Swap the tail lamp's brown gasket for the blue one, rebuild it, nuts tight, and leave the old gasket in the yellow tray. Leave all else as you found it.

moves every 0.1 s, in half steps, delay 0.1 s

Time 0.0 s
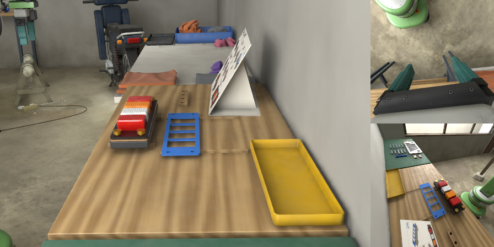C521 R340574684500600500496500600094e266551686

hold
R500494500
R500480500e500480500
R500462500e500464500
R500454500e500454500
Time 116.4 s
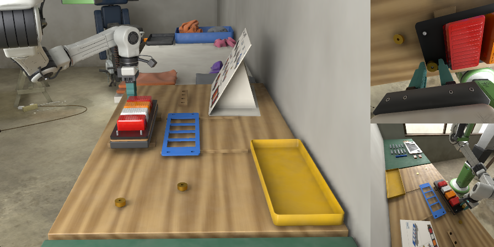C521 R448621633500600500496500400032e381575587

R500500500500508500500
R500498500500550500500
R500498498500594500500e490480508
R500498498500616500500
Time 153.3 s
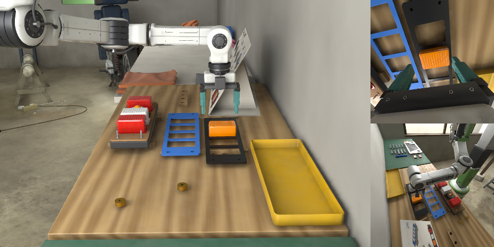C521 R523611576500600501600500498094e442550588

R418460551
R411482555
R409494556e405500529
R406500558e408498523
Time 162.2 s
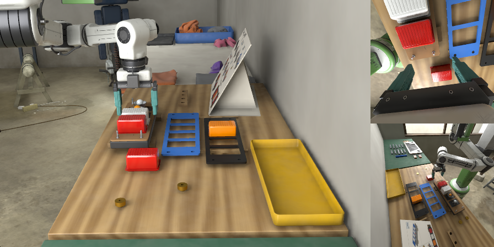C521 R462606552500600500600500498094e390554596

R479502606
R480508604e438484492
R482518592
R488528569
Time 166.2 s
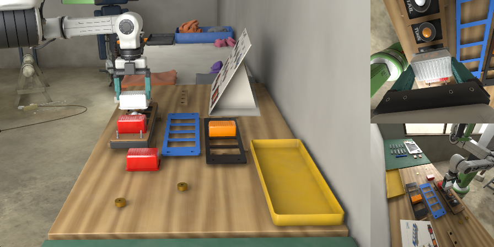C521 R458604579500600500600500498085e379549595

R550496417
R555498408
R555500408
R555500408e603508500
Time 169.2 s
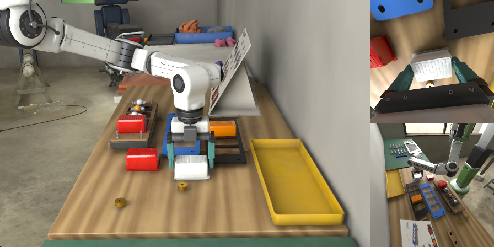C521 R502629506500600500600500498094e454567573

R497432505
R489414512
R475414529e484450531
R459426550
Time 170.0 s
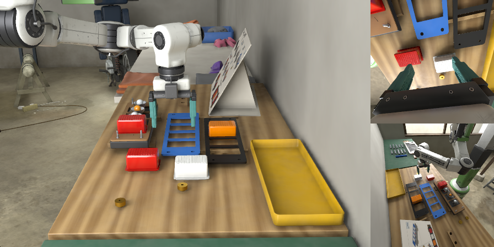C521 R487606525501600500600499498094e435555589

R433500585
R433500585
R433500585e379484525
R433500585
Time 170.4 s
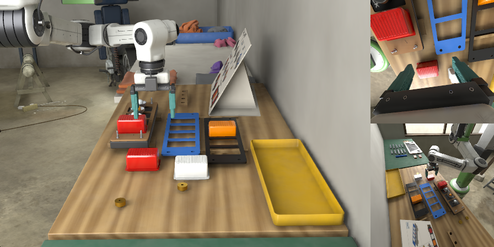C521 R473606543500600500600500498094e410554596

R433502585
R433508583
R444516573
R458528556
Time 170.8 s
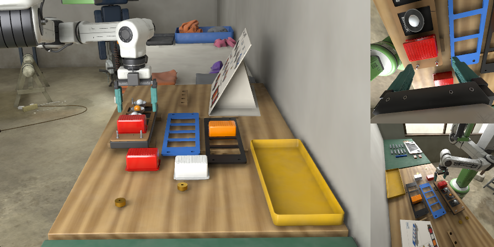C521 R460608560500600500600500498094e385553596

R474528533
R489514514
hold
hold
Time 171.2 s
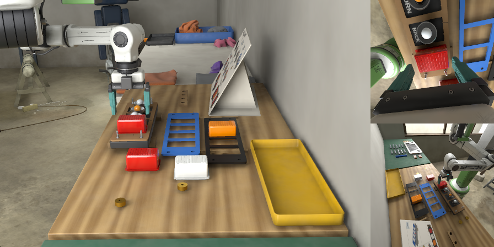C521 R456611565500600500600500498094e379554594

R500520500
R500540500
R500540498
R500528498
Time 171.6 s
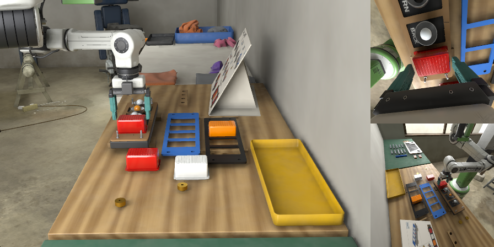C521 R456618565500600500600500498094e379557593

R500516500
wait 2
R500500500500500500460
R500500500500500500460
R500498500500500500460
hold
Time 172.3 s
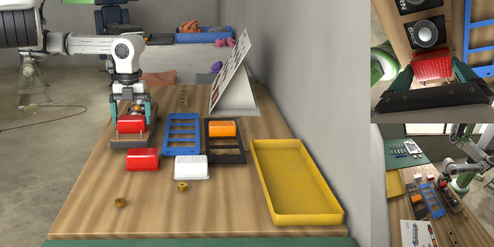C521 R456620565500600500600500498094e379558593

hold
R500500500500500500460
R500500500500500500490
R500500500500500500490
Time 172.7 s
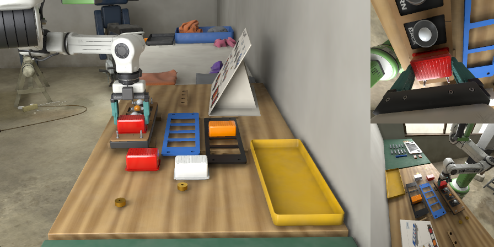C521 R456620565500600500600500498085e379558593

R500498500500500500490
R500490500
R500480498
R500474498
R500472500
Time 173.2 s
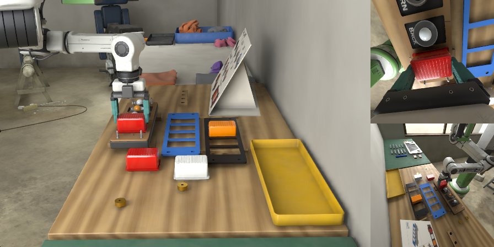C521 R456617564500600500600500498085e379557594

R498470501
R498468500
R500458500
R500452498
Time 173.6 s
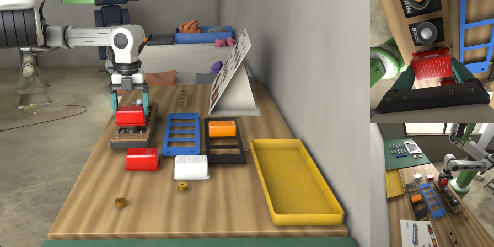C521 R456610564500600500600500498085e379553595

R500466500
hold
hold
hold
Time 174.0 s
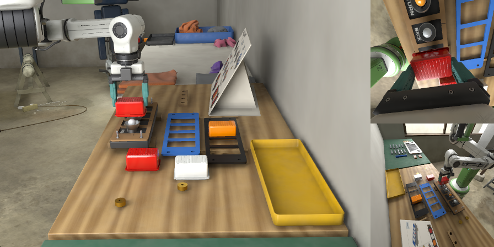C521 R456605564500600500600500498085e380551595

R505498470e519498505
R509498436e543502508
R514500407e572510509
R517500393e591518507
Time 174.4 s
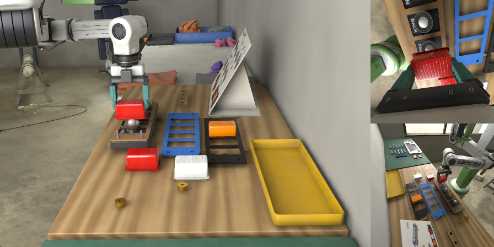C521 R458605553500600500600500498085e388551596

R518500387e611518501
R517500385
R517498385
R517498385e645492477
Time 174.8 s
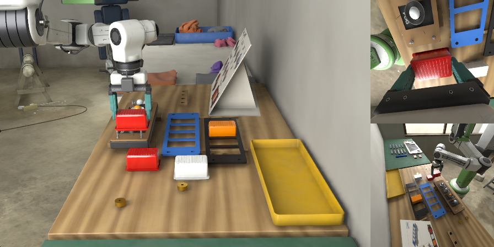C521 R462605529500600501600500498085e414556595

R517502387e648484465
R517506387e644504446
R516518389e632530430
R517534395e613542424
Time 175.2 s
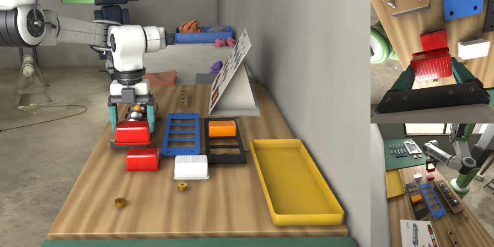C521 R466607505500600501600500498085e445556584

R513558409e583550425
R512576425e554554437
R507584452e520552459
R503576480e496540483
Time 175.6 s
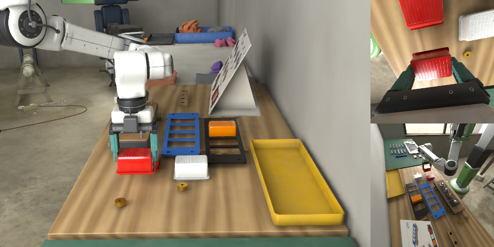C521 R468622489500600501600500498085e458567571

R501554496
R500530500
R500512500
hold
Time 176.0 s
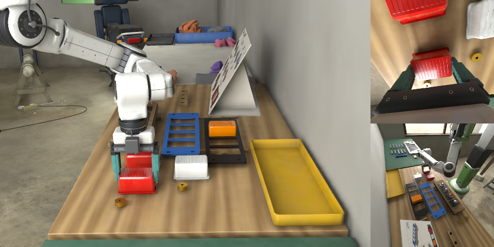C521 R468630488500600500600500498085e456571570

hold
R500502500500500500514
hold
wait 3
R500500502
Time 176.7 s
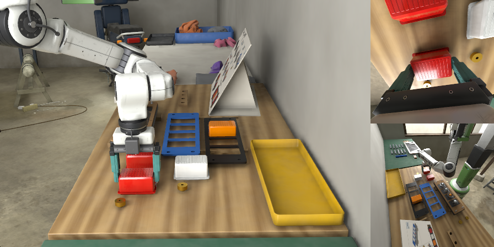C521 R468630488500600500600500498094e456571570

R500484502
R500458500
R503432507500500500460
R508414518500500500460
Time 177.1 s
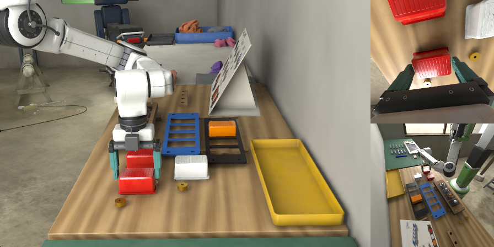C521 R468624489501600500600499498094e457568571

R517416541500500500460
R525434568
R528458589500500502460
R525480603500500502460
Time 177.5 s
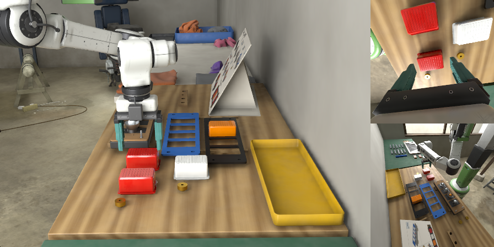C521 R472609499500600500600500498075e450557581

R518494607500500500460
R511500609500500498460
R501500609500500500464e397476545
R493500609e394472541
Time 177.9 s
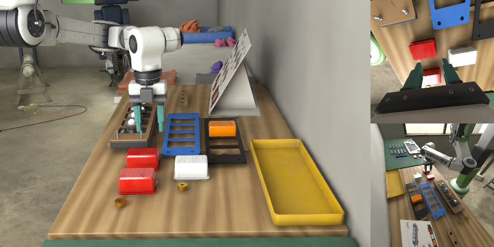C521 R476607522500600500600500498039e428553592

R484500609e392480530
R477500608502500499500e392484522
R469500604
R462498602
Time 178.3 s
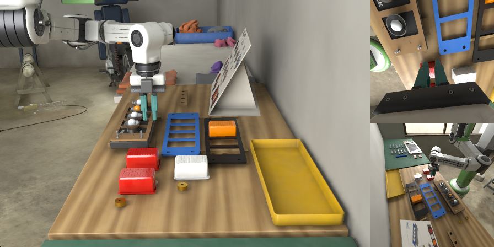C521 R471608548500600500600500498017e405549597

R454498600
R446500596
R441500593
R436500588
